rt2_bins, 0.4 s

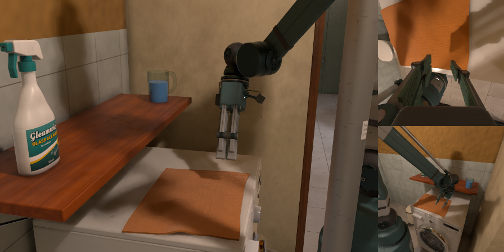R 460 113 951, -25 26 -93, 62 -69 -36, 58. Camera -427 777 1371, 82 -49 -29, -51 -86 -1

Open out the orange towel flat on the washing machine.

0 101 173 140 103 107 139 137
